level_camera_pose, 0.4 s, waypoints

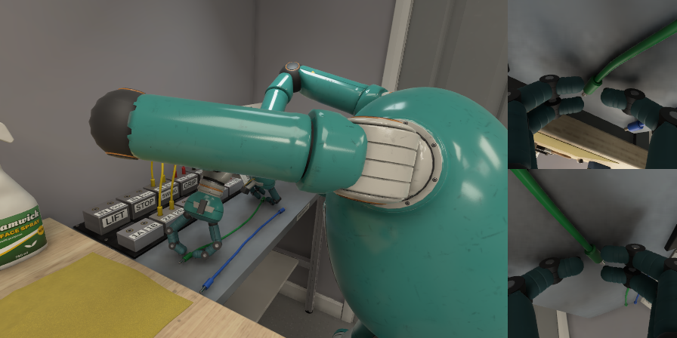R 48 401 859, 12 86 49, -74 -25 62, 16, tips 0 -17 130, 12 16 130, -12 16 130. L -137 401 540, -28 86 -42, 96 25 -13, 15, tips 0 17 129, 12 -16 131, -12 -16 131. Base. Camera 1262, 1 33 94, 100 -3 0
R512600465512586549426475562016t500500500i500500500m500500500 L466600385472586458596525487015t500500500i500500500m500500500 B500500500

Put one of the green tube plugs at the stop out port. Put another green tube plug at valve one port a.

R512602465512586550426474562016 L466602385471586459596525487016
